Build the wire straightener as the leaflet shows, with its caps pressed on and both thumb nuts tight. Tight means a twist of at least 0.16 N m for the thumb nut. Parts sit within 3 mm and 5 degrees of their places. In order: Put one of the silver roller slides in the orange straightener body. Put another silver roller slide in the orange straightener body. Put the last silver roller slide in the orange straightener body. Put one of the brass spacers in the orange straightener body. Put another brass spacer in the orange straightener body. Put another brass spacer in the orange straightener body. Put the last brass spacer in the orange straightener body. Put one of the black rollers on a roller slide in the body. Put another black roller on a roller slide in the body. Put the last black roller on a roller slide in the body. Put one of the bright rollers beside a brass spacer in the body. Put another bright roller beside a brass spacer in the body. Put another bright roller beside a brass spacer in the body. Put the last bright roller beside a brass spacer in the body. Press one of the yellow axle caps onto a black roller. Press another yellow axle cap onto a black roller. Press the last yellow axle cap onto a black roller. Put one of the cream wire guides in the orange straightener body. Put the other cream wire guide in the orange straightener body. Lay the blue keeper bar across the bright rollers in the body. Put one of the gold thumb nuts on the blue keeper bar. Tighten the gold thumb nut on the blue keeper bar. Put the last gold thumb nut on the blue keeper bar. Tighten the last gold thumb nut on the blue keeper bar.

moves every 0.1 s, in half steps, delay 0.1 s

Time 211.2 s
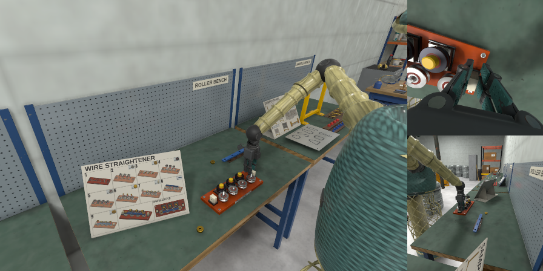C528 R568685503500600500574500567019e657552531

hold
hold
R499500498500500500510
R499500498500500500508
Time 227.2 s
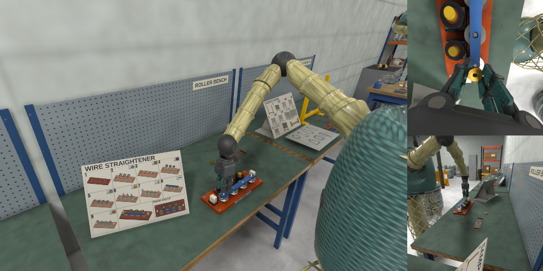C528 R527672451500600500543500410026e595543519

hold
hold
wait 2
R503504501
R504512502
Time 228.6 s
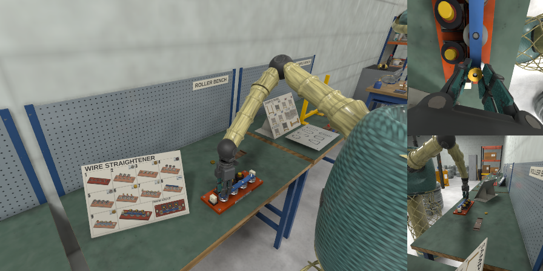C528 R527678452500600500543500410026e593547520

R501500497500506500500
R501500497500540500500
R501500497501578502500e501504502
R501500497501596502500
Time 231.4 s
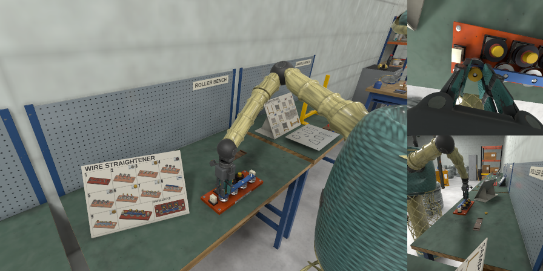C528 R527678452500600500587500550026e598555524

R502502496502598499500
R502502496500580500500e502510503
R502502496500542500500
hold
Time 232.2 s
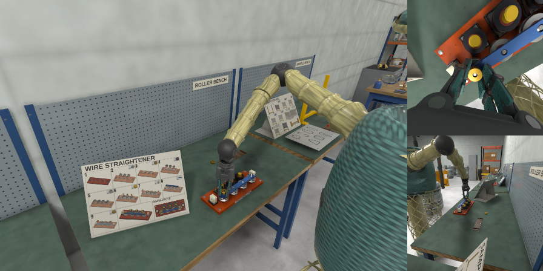C528 R527678452499600500599500489027e598556524

R499498498500398500500e495492496
R498498501500400500500
R500500500500402500500e499494498
R499498498500402500500
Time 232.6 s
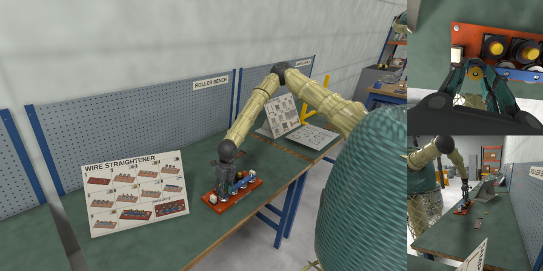C528 R527679451500600500585500553037e597555524

R500498500500402500500e498494497
R500500500500400500500
R502502499499400498500e495494496
R499500498499402498500e496496498
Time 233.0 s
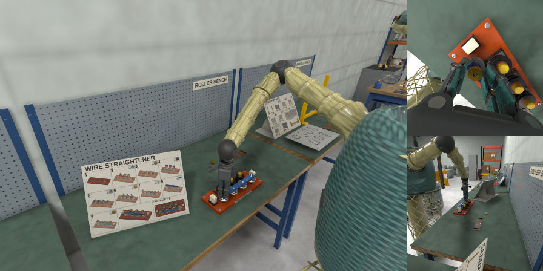C528 R527679451500600500516500599037e596553523

R499498498500402500500
R500498500500402500500e498492497
R500498500500402500500
R500500500500402500500e495496496
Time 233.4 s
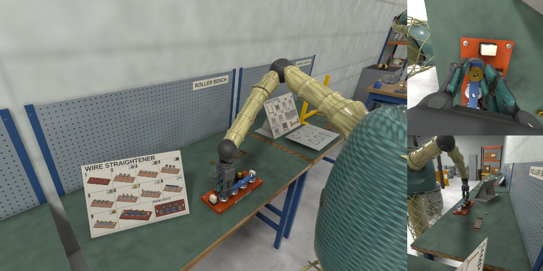C528 R527679451500600500444500583037e595552522

R499500498500400500500e497498499
R499500498500400500500
R500500500500402500500e498494497
R502498499500402500500
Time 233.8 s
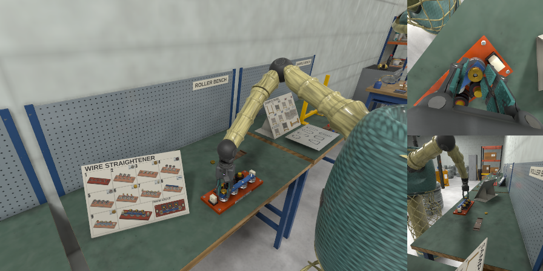C528 R527679451500600500403500522037e595550521

R502500499499402498500e499494498
R499500498499402498500e496498498
R499500498500402500500
R500498500500400500500e498494497
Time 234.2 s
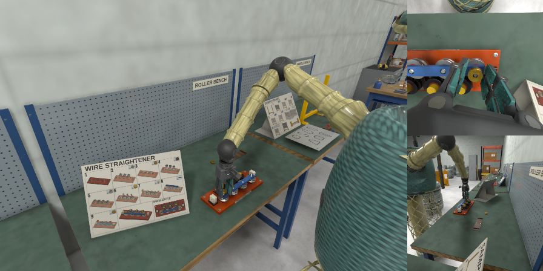C528 R527679451500600500413500450037e594549521

R500498500500400500500
R500500500500402500500e499498498
R500500500500402500500
R500500500499402498500e499498498
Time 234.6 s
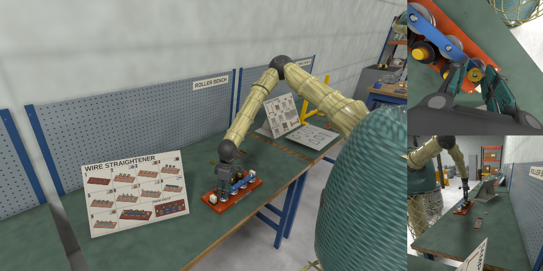C528 R527679451500600500471500404037e593548520

R499498498499402498500
R501500497500420500482e500496500
R499500498500458500500
R500500500500508500500
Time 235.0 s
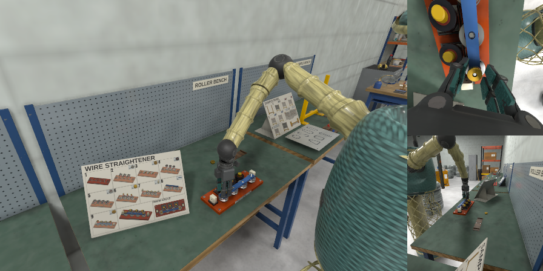C528 R527679451500600500539500408037e593547519

R502500499500558500500e502504503
R501500497500588500500
R502500499500598500500e506506505
R501500497500600500490
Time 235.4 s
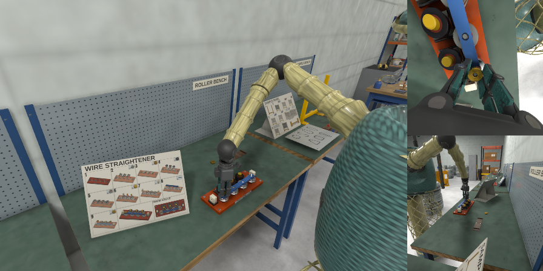C528 R527679451500600500508500400026e593547519

R502500499500600500500e506508505
R501500497501600502500e505510507
R502500499501600502500
R502500499500600500500e500506500
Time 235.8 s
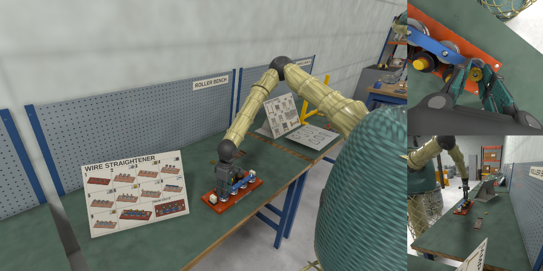C528 R527679451500600500438500422026e594549521

R501500497502602499500e502508503
R501500497500602500500
R502500499500600500500e502506503
R502500499502600499500
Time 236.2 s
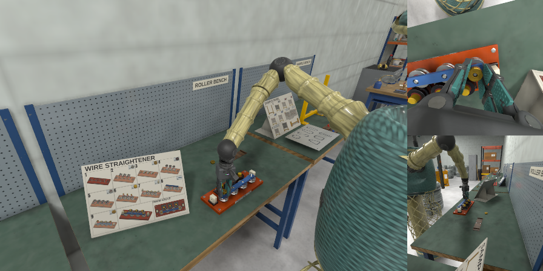C528 R527679451500600500401500487026e595550521

R502500499500600500500e501508502
R501500497500600500500e502512503
R502500499500598500500e506510505
R502500499500598500500e505508504
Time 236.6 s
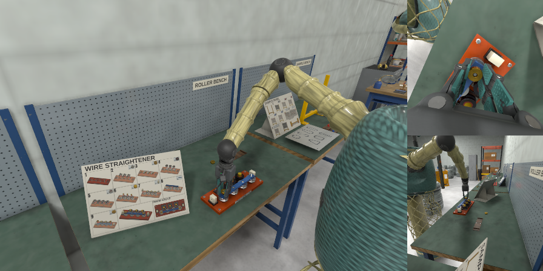C528 R527679451500600500419500558026e595551522

R502500499502600499500e502508503
R501500497500600500500
R501500497500598500500e502506503
R502500499502600499500e503510505
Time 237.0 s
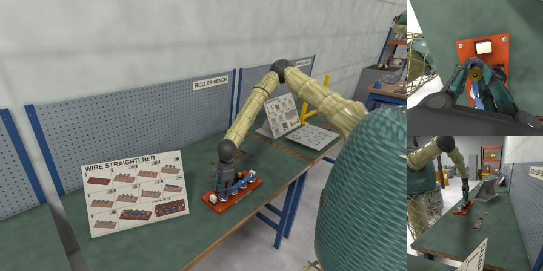C528 R527679452500600500471500596026e596552522

R502500499503600501500
R503500498501598502500e505508504
R501500497500598500500
R501500497502600499500e499510503
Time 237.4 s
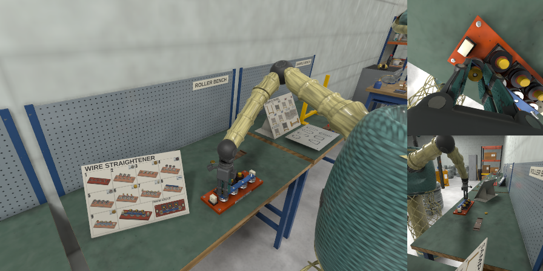C528 R527679452499600500553500585026e597554523

R501500497502600499500
R501500497500598500500e506508505
R503500498500598500500
R503500498500596500500e501510502
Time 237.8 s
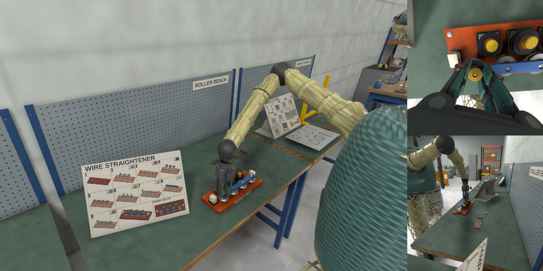C528 R527679452500600500597500525026e598556524

R501500497500564500500
R501500497500526500500
hold
hold
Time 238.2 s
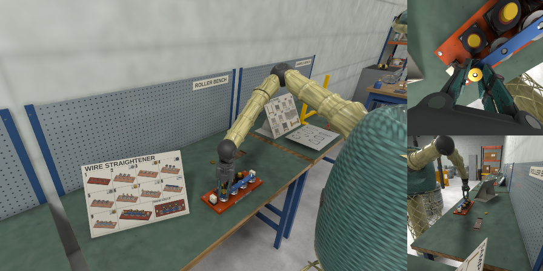C528 R527679452500600500597500478026e598557524

R503500498500458500511e499500498
R503500498500416500500e498496497
R501498497500400500500e494494495
R499498498499400498500e495492496
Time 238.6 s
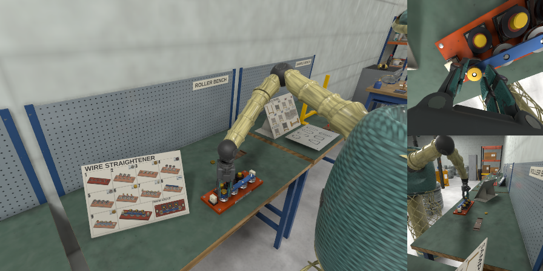C528 R527679451500600500600500508037e598556524

R498500501499400498500e495492496
R498500501500400500500e494492495
R500498500500402500500e498492497
R501498497500402500500
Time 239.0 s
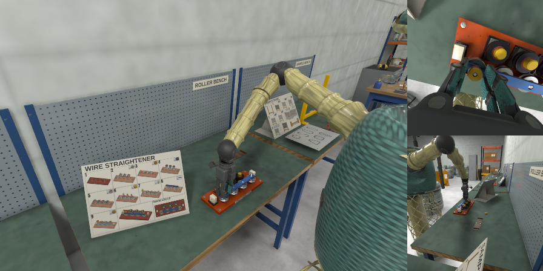C528 R527679451500600500567500575037e597555523

R499500498500402500500e495492496
R499500498500402500500e496496498
R500500500500402500500
R500500500500400500500e498492497
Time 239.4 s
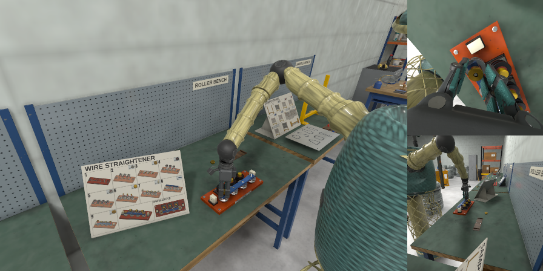C528 R527679451500600500498500600037e596553523

R500498500500400500500e498496497
R502498499499402498500e498496497
R500498500499402498500
R500500500500402500500e494494495
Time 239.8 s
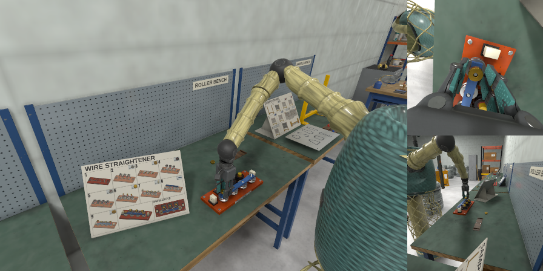C528 R527679451500600500430500571037e595551522

R499500498500402500500e496496498
R501500497500400500500e495498496
R500500500500400500500
R500498500500402500500e498494497
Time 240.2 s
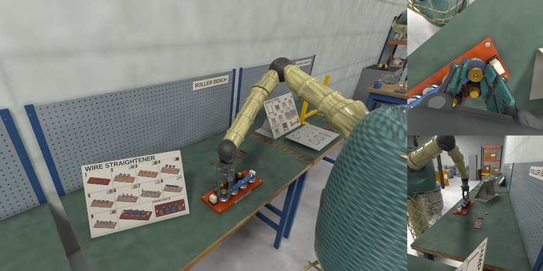C528 R527679451500600500400500504037e594550521

R499498498500402500500
R500500500500402500500e499496498
R500500500500402500500e500498500
R500500500499402498500e499498498
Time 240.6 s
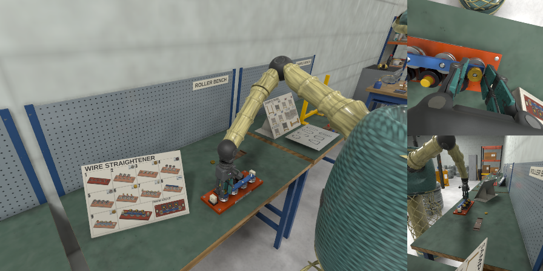C528 R527679451500600500424500434037e594548520

R500498500499402498500
R499498498500400500500e498494497
R499498498500400500500
R502500499500402500500e499498498
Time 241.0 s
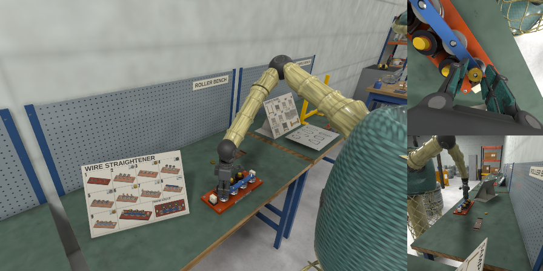C528 R527679451500600500490500401037e593547520

R500500500500422500482
R500502500499460498500
R499500498500506500500
R501500497500556500500e502506503
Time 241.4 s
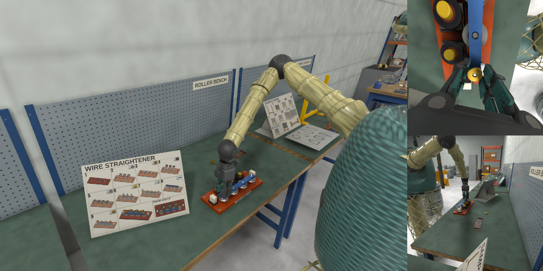C528 R527679452500600500543500410027e593546519

R501500497500590500500e505510507
R501500497500600500500
R501500497500600500490e502506503
R501500497500600500500
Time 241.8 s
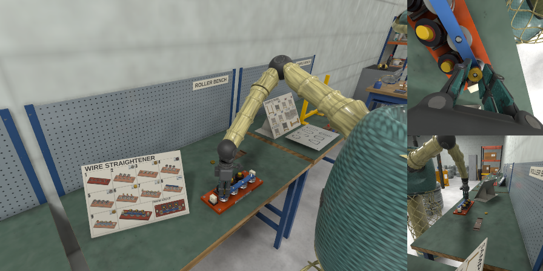C528 R527679451500600500489500401026e593547520

R501500497500600500500e506506505
R501500497500600500500e502512503
R501500497501600502500e502508503
R502500499501600502500e501506502
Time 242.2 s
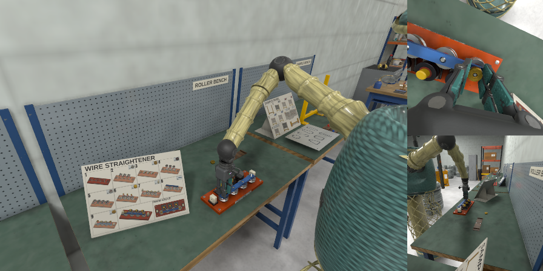C528 R527679451500600500424500436026e594549521

R502500499500598500500e505508504
R502500499500600500500e505508504
R502500499500600500500e501508502
R502500499500598500500e501508502
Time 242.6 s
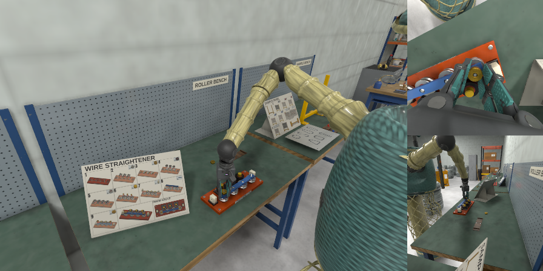C528 R527679451500600500400500496026e595550521

R502500499500598500500e501508502
R502500499500600500500e501508502
R502500499502600499500e503508505
R502500499502598499500
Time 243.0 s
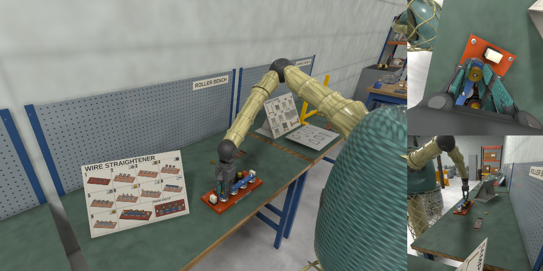C528 R527679451500600500431500572026e595551522

R502500499500598500500e501508502
R503500498500600500500e506510505
R503500498502600499500e503510505
R503500498502598499500
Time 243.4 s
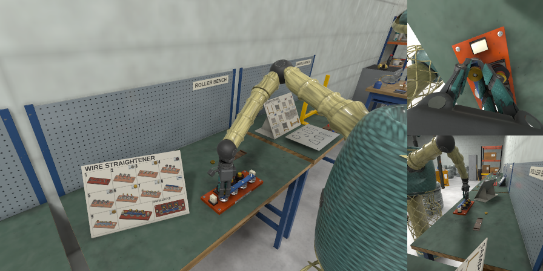C528 R527679451500600500499500600026e596553523

R503500498503598501500e502508503
R503500498503600501500
R503500498502600499500e502508503
R503500498502598499500
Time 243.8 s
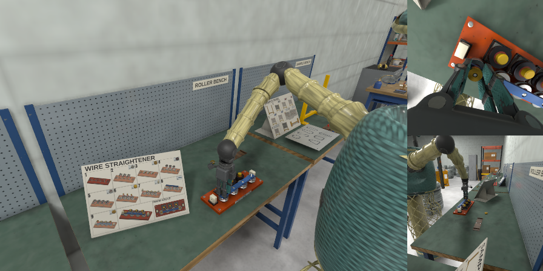C528 R527679452499600500568500573026e597555524

R502500496502598499500e503508505
R502500496500598500500
R502500496500596500500e502508503
R502500496502566499500
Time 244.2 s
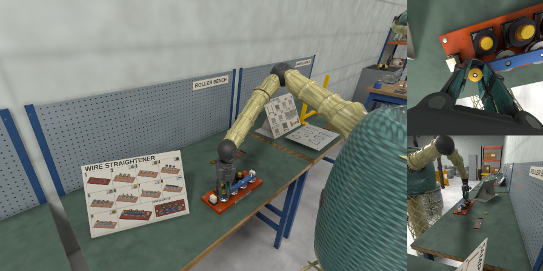C528 R527679452499600500600501507026e598557524

R502500496500526500500
hold
hold
R502500496499458498510e500500500
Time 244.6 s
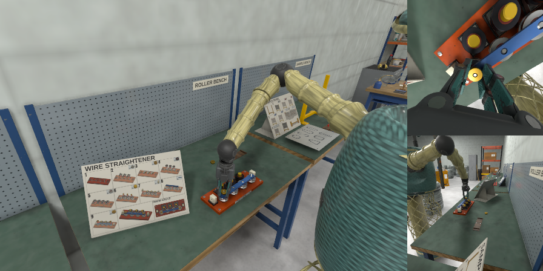C528 R527679452500600500597500478026e598557524

R502500496499416498500
R501500497500400500500e495492496
R500498500500400500500e499494498
R500500500499402498500
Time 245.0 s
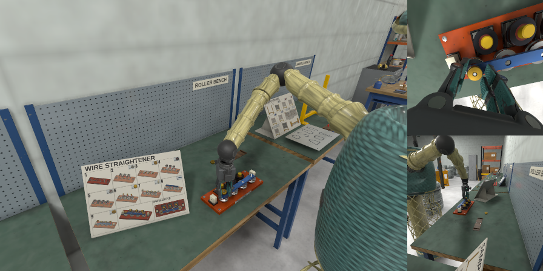C528 R527679451500600500596500527036e597556524

R500500500499402498500e495492496
R497498499500402500500
R499498498500400500500e499494498
R500500500500400500500
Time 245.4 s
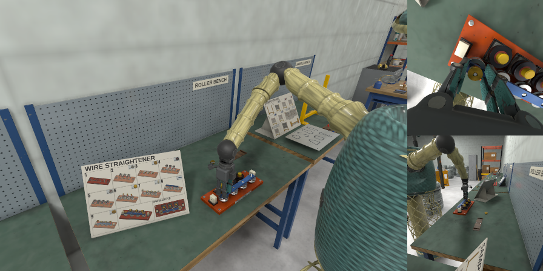C528 R527679451500600500552500586036e596554523

R502500499500402500500e498494497
R499498498500402500500
R499500498499402498500e496494498
R500500500499402498500
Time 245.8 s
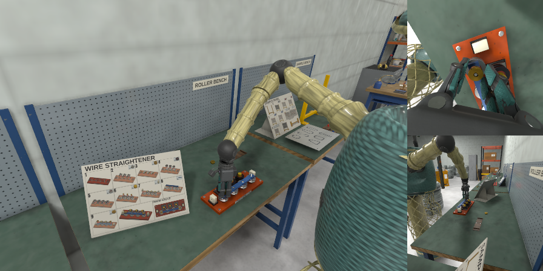C528 R527679451500600500479500598036e596552522

R500500500500402500500e499494498
R500498500500400500500
R502498499500402500500e498494497
R499498498500402500500e499496498
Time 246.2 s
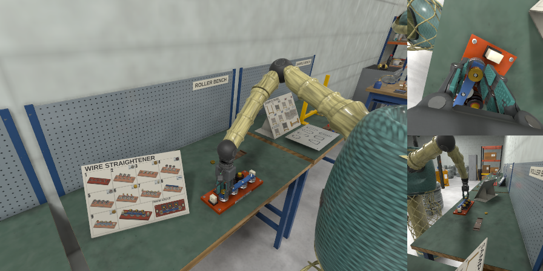C528 R527679451500600500418500557036e595551521

R499500498500400500500
R500500500500400500500e499494498
R500500500500402500500
R500500500499402498500e496496498
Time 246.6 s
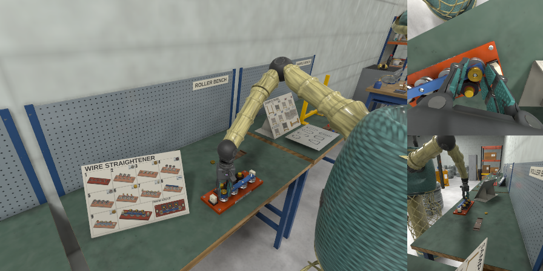C528 R527679451500600500401500485036e594550521

R499500498499402498500
R500500500500402500500e499496498
R500498500500402500500
R502498499500402500500e498498497
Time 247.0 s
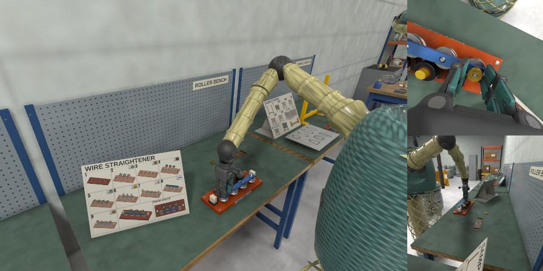C528 R527679451500600500438500422036e593548520

R499498498500402500500
R499500498500400500500e499498498
R499500498499400498500
R502500499499420498483e499498498
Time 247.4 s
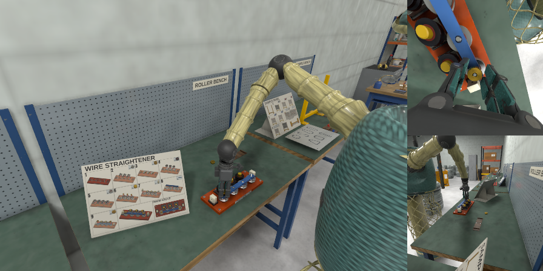C528 R527679451500600500509500400036e593547519

R500500500500460500500
R500500500500508500500
R502500499500556500500e502504503
R502500499500588500500
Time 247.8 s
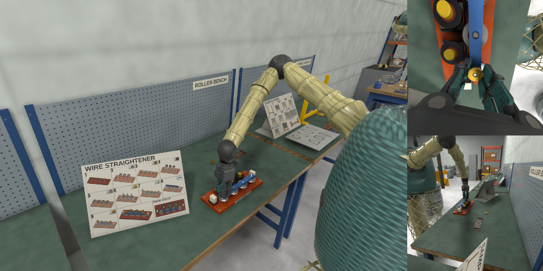C528 R527679451500600500539500408026e592547519

R502500499500600500500e502506503
R501500497500602500490e502512503
R501500497500600500500
R502500499501598502500e505506504
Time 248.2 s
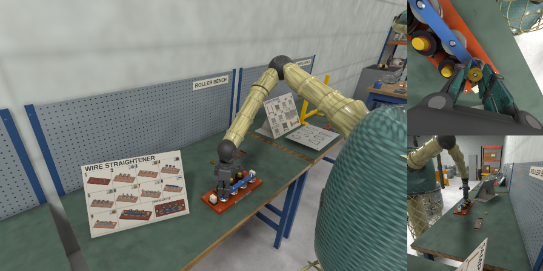C528 R527679451500600500470500405026e593548520

R501500497501598502500
R502500499500600500500e502508503
R502500499500600500500e502508503
R501500497502600499500e503508505
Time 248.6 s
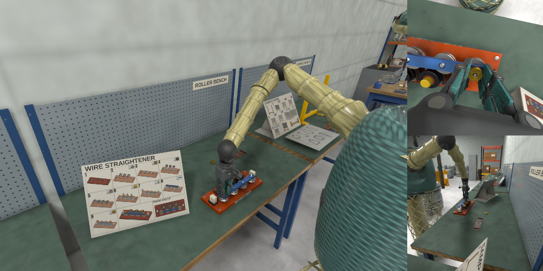C528 R527679451500600500413500451026e594549521

R501500497502600499500
R501500497500598500500e502506503
R502500499500598500500e506508505
R502500499502600499500e502508503
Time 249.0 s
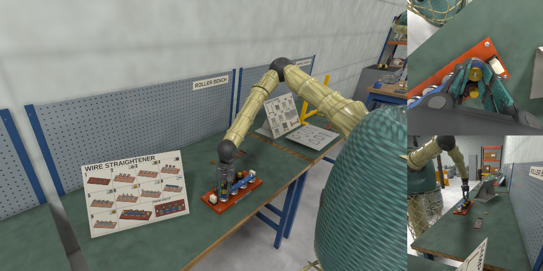C528 R527679451500600500403500524026e595550521

R502500499502600499500
R501500497500598500500e502506503
R501500497500598500500e503510505
R502500499502600499500e503510505
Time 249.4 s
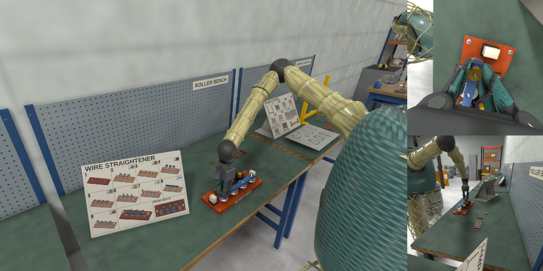C528 R527679452500600500446500584026e595552522

R502500499502600499500
R501500497503600501500e503508505
R501500497503598501500
R502500499500598500500e501508502
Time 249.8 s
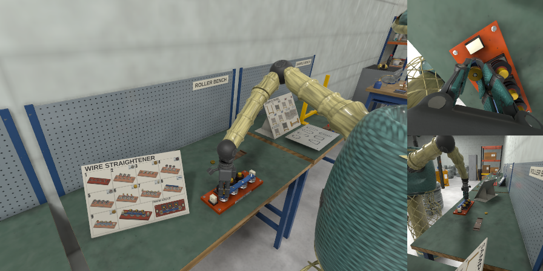C528 R527679452500600500518500598026e596554523

R502500499500598500500e505508504
R502500496502598499500e502510503
R501500497502600499500
R501500497502600499500e499508503
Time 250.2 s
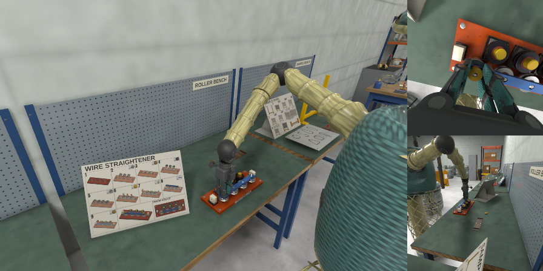C528 R527679452500600500580500559026e597556524

R502500496502598499500
R503500498502596499500e502510503
R503500498502566499500
hold
